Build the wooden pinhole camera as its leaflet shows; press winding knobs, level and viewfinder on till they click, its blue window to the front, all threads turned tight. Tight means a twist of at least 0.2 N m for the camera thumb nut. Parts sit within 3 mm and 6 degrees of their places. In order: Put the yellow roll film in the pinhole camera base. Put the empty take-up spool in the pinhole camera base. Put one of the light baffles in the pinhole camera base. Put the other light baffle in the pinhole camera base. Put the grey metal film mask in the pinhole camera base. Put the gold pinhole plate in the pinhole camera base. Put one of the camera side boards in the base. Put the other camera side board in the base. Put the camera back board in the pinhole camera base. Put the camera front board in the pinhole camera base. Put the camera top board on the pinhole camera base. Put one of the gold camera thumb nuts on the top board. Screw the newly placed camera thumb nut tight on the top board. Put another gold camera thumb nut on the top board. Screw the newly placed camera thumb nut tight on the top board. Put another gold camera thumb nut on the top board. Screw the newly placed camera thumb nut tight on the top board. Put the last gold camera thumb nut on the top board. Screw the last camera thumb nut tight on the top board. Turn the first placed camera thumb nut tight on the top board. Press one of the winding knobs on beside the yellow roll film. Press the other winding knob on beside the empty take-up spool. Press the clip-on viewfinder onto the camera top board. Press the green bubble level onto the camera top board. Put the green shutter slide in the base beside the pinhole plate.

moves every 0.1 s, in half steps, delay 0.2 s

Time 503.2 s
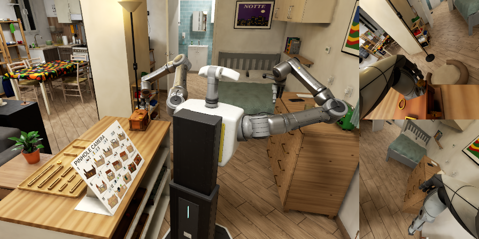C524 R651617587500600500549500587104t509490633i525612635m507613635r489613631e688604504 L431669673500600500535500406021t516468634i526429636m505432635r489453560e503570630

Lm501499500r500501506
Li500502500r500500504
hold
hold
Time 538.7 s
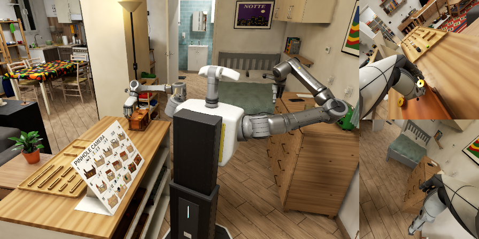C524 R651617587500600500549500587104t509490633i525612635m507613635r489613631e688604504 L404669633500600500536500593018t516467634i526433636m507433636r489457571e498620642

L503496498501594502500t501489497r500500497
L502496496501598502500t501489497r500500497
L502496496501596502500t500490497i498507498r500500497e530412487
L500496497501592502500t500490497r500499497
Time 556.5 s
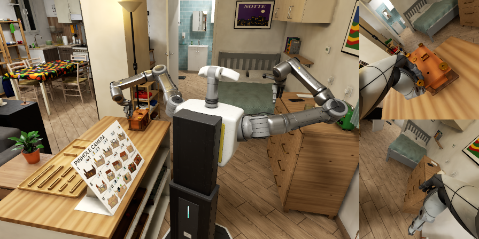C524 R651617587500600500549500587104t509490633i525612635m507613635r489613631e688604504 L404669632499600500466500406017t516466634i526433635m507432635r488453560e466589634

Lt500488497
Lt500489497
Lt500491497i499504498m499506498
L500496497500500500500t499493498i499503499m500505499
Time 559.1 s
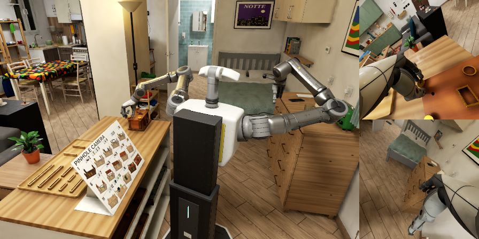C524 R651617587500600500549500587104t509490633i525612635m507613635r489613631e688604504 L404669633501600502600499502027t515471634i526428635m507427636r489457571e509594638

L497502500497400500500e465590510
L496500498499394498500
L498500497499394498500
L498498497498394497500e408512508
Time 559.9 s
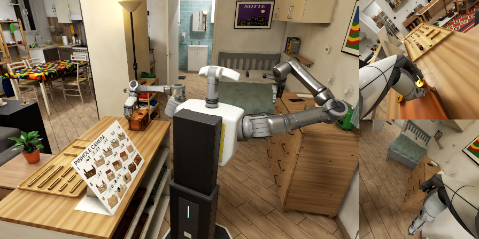C524 R651617587500600500549500587104t509490633i525612635m507613635r489613631e688604504 L404669634499600501515500599027t515471634i526428635m507427636r489457572e493623642

hold
hold
hold
hold
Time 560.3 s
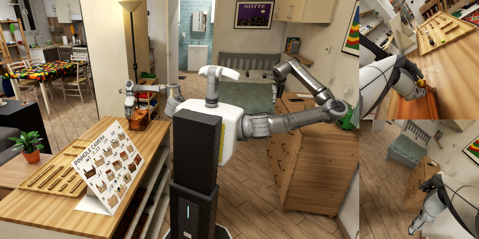C524 R651617587500600500549500587104t509490633i525612635m507613635r489613631e688604504 L403669633499600500495500600027t515471634i526428635m507427636r489457572e487621642

hold
L502498496
hold
hold
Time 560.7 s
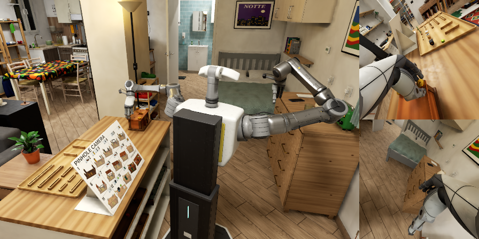C524 R650617587500600500549500587104t509490633i525612635m507613635r489613631e688603504 L403669633500600500495499600027t515471634i526428635m507427636r489457572e487621642

hold
L499498496499502498500t500498500i500502500m500502500
L499498496499504498500t501495500i500505500m500506500
L500498497500510500500t501492500i500505500
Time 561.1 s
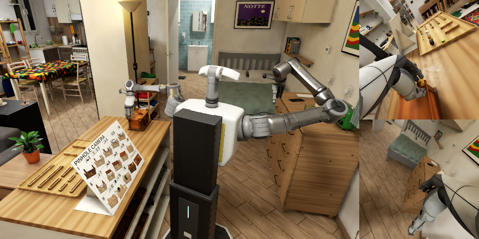C524 R651617587500600500549500587104t509490633i525612635m507613635r489613631e688603504 L404669633500600500496500600027t515471634i526428635m507427636r489457572e487621642

L502498499500514500500t501496500i500506500m500506500
L502498499500526500500t500501500i500506500m500501500
L500498497500540500500t500496499i499502499m500503499e542504500
L502500499501566502500t501490497i499503498m500505497r500500498
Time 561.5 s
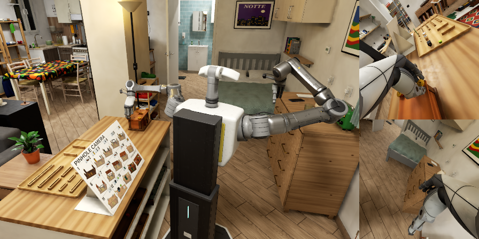C524 R651617587500600500549500587104t509490633i525612635m507613635r489613631e688603504 L403669633501600500503500600019t516467635i526433636m507432636r489457572e489622642

L504500499501588502500t502485496i498505498m499507497r500500497e587502495
L503498498501602502500t501486496i499506498r500500497
L503498498500604500500t501487496r500500497e581474490
L502498496500602503500t501488496r500500497
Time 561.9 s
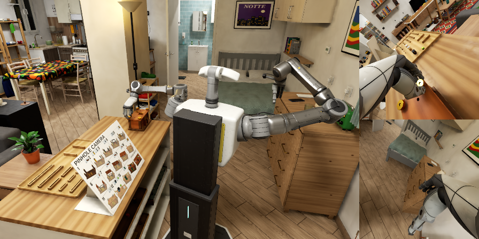C524 R651617587500600500549500587104t509490633i525612635m507613635r489613631e688604504 L404669633501600501551499586017t516466634i526433636m507432636r489457569e500622642

L504496495500602503500t501488496r500500497e544418489
L503496493501596502500t501488496r500500497
L501496494501588502500t501488497r500499497
L501496494501576502500t500488497r500499497
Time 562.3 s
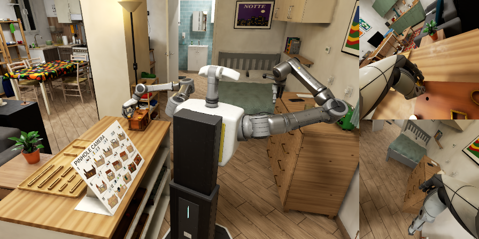C524 R651617587500600500549500587104t509490633i525612635m507613635r489613631e688603504 L404669633501600500595499531017t516465634i526433635m506432636r489456565e512612640

L501496494501570502500t500488497r500499497
L501498494500568500500t500488496r500499498
L501498494500572500500t500488496r500499499
L501498494502584499500t500488497r500498499
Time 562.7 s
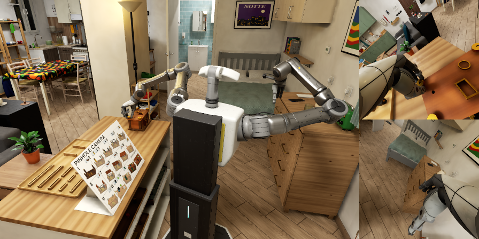C524 R651617587500600500549500587104t509490633i525612635m507613635r489613631e688604504 L404669633501600500597499478017t516465634i526433635m506432636r489455561e504584636

L498496494502596499500t500489497
L497496495504602499500t500489497m500508497e400492489
L497498495503604498500t500488497
L497498495503604498500t500488496
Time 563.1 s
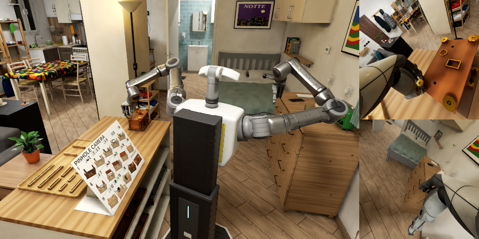C524 R651617587500600500549500587104t509490633i525612635m507613635r489613631e688604504 L404669632500600498567499426017t516465634i526433635m506432636r489453560e490576634

L497498495503604498500t500488496m500507497e407504482
L498498497503604498500t500488496
L498496497502604499500t500487496
L498496497500604497500t500487496e438520485
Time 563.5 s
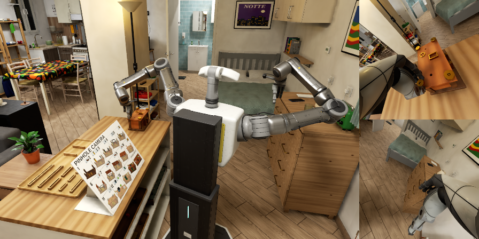C524 R651617587500600500549500587104t509490633i525612635m507613635r489613631e688604504 L404669632500600499501499400017t516466634i526433635m506432636r489453560e470577631

L498496497500596497500t500488497
L498496497502562499500t499488497
L498496497502526499500t499488497
Lt499488496
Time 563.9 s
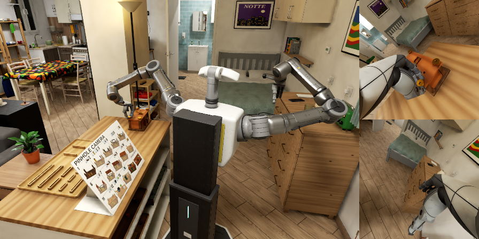C524 R650617587500600500549500587104t509490633i525612635m507613635r489613631e688604504 L403669632500600500438500422017t516466634i526433635m506432636r489453560e457580628

Lt499488496
Lt499491498i499505499m500505498
L499496496500498500500t500497499i500502499m500502499
L498496497500494500500t500501500i500500499m500499500
L499498498500488500500i500499500
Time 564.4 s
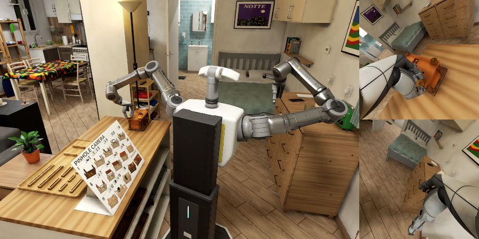C524 R651617587500600500549500587104t509490633i525612635m507613635r489613631e688604504 L403669632501600500434501425017t516466634i526433636m507432636r489453560e455581627

L499498498500476500500t500501500
L500498497500444500500t500501500i500499500m500500499
L502498496500412500500t499503500i500498500m500497500
L502496496500396503500t499504500i499497500m500496500
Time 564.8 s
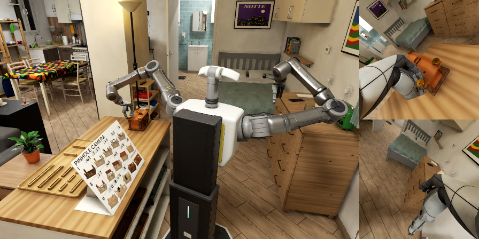C524 R650617587500600500549500587104t509490633i525612635m507613635r489613631e688604504 L403669632501600500444500417020t516467634i526431636m507430636r489453560e456581627

L503496498500394503500i499497499m500497500e577478517
L503496498500394500500i500499500r500501501
L503496498500392500500m500501500r500502505
L503498498498392501500r500503507e614502520
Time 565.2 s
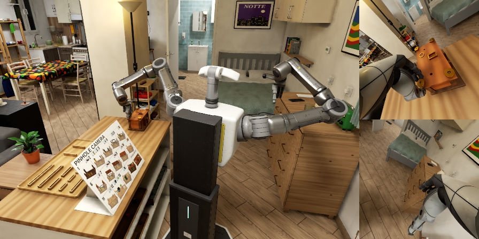C524 R651617587500600500549500587104t509490633i525612635m507613635r489613631e688604504 L403669632501600500513500401028t515471634i526428635m507427635r489453560e467577630

L504498499500394503500r500502507
L503498498498400501500i499500500r500501506
L503498498497408502500
L500498500497420502500
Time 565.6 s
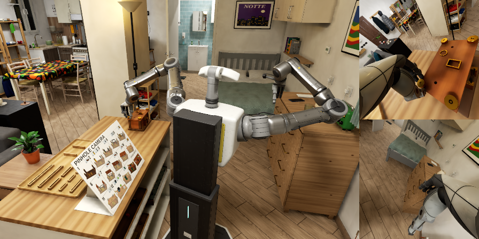C524 R651617587500600500549500587104t509490633i525612635m507613635r489613631e688604504 L404669632501600501578499437027t515471634i526428636m507428636r489456568e487576633

L500498503498430504500
L498498504498434504500
L500500503497432502500
L501502502497422500500
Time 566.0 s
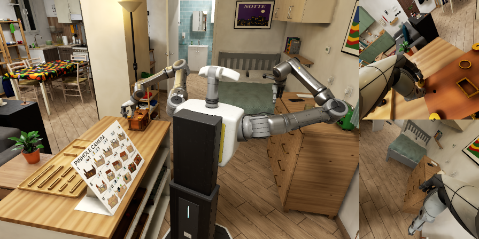C524 R651617587500600500549500587104t509490633i525612635m507613635r489613631e688604504 L404669632501600501599499488027t515471634i525427636m507428636r489456571e501580634

L498502501497412500500
L497502500497402500500e495630513
L496502498497394500500e459588511
L498500497496392498500
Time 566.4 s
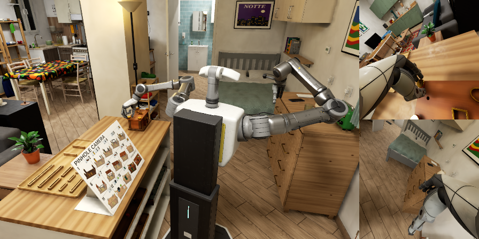C524 R651617587500600500549500587104t509490633i525612635m507613635r489613631e688604504 L404669633500600501590499544027t515471634i525427636m507428636r489456571e512608640

L498500497496392498500e416526510
L496498498499392498500
L496498498499398498500
L498496497498432497500e427494500
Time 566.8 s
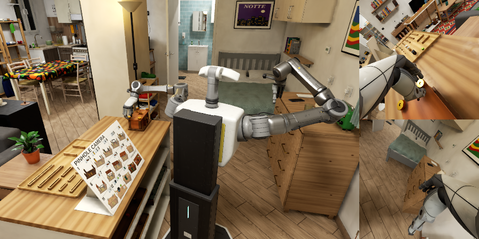C524 R651617587500600500549500587104t509490633i525612635m507613635r489613631e688604504 L404669633499600500535500594027t515471634i525427636m507428636r489456571e501621642

L499498496499470496500
hold
hold
L502496499
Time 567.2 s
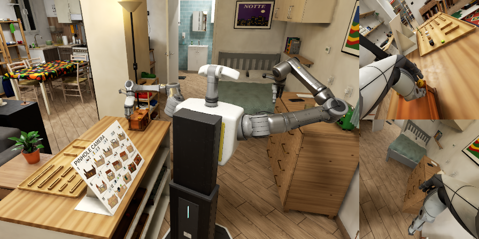C524 R650617587500600500549500587104t509490633i525612635m507613635r489613631e688603504 L403669633500600500495500600027t515471634i525427636m507428636r489456571e487620642

hold
L499498498500502500500t500498500i500504500m500504500
L500498497500504500500t501494501i500506500m500505500
L502498496500506500500t501491501i500506500m500506500
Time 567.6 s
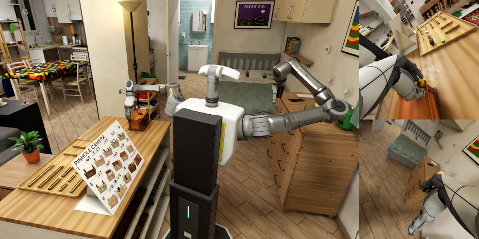C524 R651617587500600500549500587104t509490633i525612635m507613635r489613631e688603504 L403669633500600500495500600027t515471634i525428636m507428636r489456571e487620642

L503498498500510500500t501495500i500506500m500501500
L502498499500518500500i500502499m500502499
L502498499500530500500t501492497i499504498m500504498r500500499
L503498498500550500500t501487496i499506498m500507497r500500497e553508499
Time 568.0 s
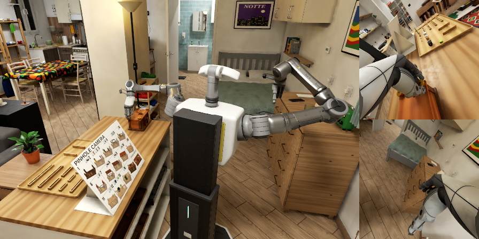C524 R651617587500600500549500587104t509490633i525612635m507613635r489613631e688603504 L403669633500600500501500600019t516467635i526433636m507431636r489456571e488620642

L502498496501576502500t501486496i499508498m500507497
L502496496501594502500t501487496r500500497e589498494
L503496498501602502500t501487496r500500497
L503496498500604500500t501487496r500500497e575460492
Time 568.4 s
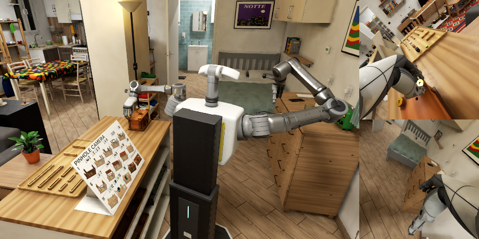C524 R651617587500600500549500587104t509490633i525612635m507613635r489613631e688603504 L403669633501600500541499591017t516466635i526434636m507432635r489456568e497622642

L502496496500604503500t501487496r500500497
L502496496500598503500t501487496r500499497e536406489
L502496496500592503500t501487496r500499497
L501496494501582502500t501487496
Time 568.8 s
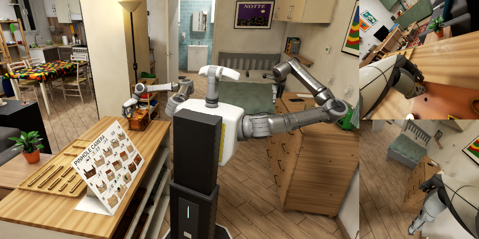C524 R651617587500600500549500587104t509490633i525612635m507613635r489613631e688603504 L404669633501600500591499541017t516466634i526433636m507432635r489456564e511614640

L501496494501572502500t501487496r500499498
L501496494501566502500t501487496e432374469
L501498494500564500500t501487496r500498499
L501498494502570499500t501487496
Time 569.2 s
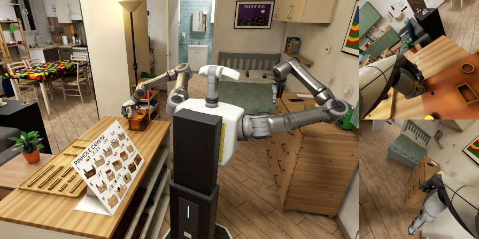C524 R651617587500600500549500587104t509490633i525612635m507613635r489613631e688603504 L404669633500600500599500486017t516466634i526433636m507432635r489455561e506586636

L499496496502584499500t501487496
L498496497502596499500t501488496
L497496495502602499500t501488496e405500493
L497496495503602498500t501487496
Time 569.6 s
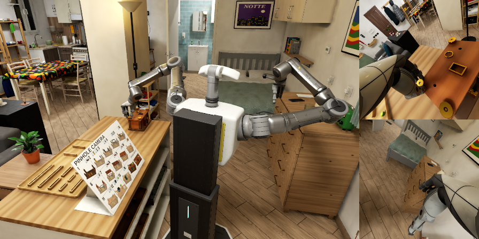C524 R651617587500600500549500587104t509490633i525612635m507613635r489613631e688603504 L404669633500600499578499438017t516466634i526433636m507432635r489453560e492575633

L497496495503602498500t501487497
L497496495503584498500t501486497
L498496497502548499500t501486496
L499496496502516499500t501486496
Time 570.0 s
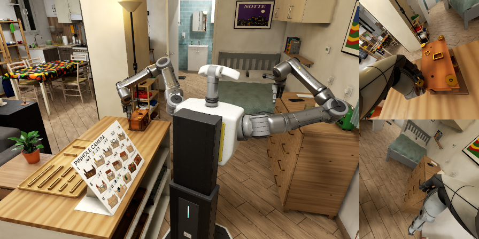C524 R650617587500600500549500587104t509490633i525612635m507613635r489613631e688603504 L404669632499600499519499402017t516466634i526433636m507433635r489453560e474576632

L500496497t501487496
Lt501487496
hold
hold
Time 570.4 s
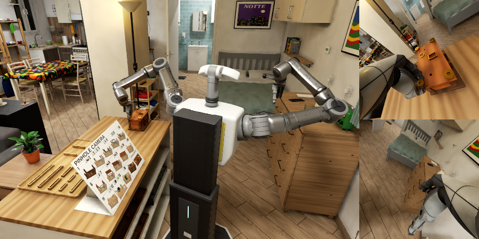C524 R651617587500600500549500587104t509490633i525612635m507613635r489613631e688603504 L404669632500600500506500400017t516466634i526433636m507432635r489453560e468576630

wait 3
L499496496500498500500t501490497i499506498m500505498
L499496496500496500500t500497499i500502499m500502499
L499496496500488500500t500501500i500499500m500499500
L499496496500474500500e521492502
L499496496500444500500t500501500
